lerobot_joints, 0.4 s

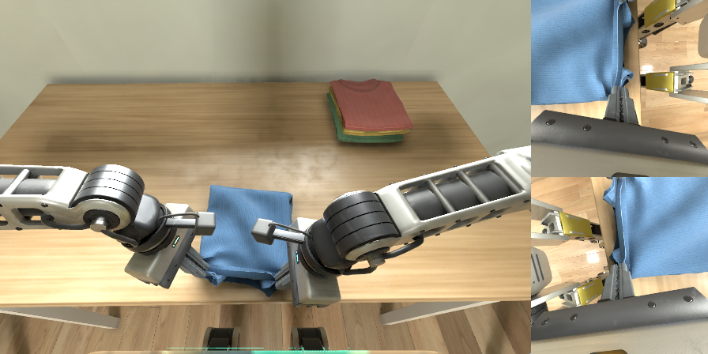R joints 67 36 -104 137 -125 65 13, 212 -30 837, -6 34 -94, 100 4 -5, 2. L joints 66 56 -100 136 -110 63 -25, 231 116 836, -14 -31 -94, -96 28 5, 3. Torso joints 417. Base. Head 0 54. Camera 113 0 1279, 58 0 -81, 0 -100 0
{"right_j1.pos": 66.8, "right_j2.pos": 36.3, "right_j3.pos": -104.4, "right_j4.pos": 136.8, "right_j5.pos": -125.0, "right_j6.pos": 65.1, "right_j7.pos": 12.9, "right_grip.pos": 2, "left_j1.pos": 66.2, "left_j2.pos": 56.3, "left_j3.pos": -100.3, "left_j4.pos": 136.4, "left_j5.pos": -110.4, "left_j6.pos": 62.7, "left_j7.pos": -24.9, "left_grip.pos": 2, "t1.pos": 416.6, "forward.pos": 0.0, "left.pos": 0.0, "turn_left.pos": 0.0, "pan.pos": 0.0, "tilt.pos": 54.4}

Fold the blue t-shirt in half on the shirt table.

{"right_j1.pos": 65.9, "right_j2.pos": 36.1, "right_j3.pos": -105.0, "right_j4.pos": 137.0, "right_j5.pos": -127.7, "right_j6.pos": 65.6, "right_j7.pos": 14.0, "right_grip.pos": 1, "left_j1.pos": 65.4, "left_j2.pos": 56.5, "left_j3.pos": -100.7, "left_j4.pos": 136.7, "left_j5.pos": -112.4, "left_j6.pos": 62.0, "left_j7.pos": -24.2, "left_grip.pos": 1, "t1.pos": 416.8, "forward.pos": -0.1, "left.pos": 0.0, "turn_left.pos": 0.0, "pan.pos": -0.1, "tilt.pos": 54.4}
